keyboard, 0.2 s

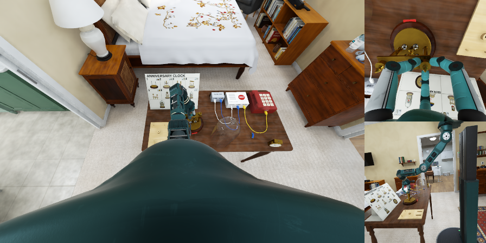R 33 761 451, 0 100 0, -93 0 38, 23, tips 0 -20 152, 17 10 152, -17 10 152. Base. Head -3 62. Camera 917, 0 89 46, 100 0 0

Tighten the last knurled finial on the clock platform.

> r1 q23 z3 thumb 0 -2 0 index 3 1 0 middle -1 0 0
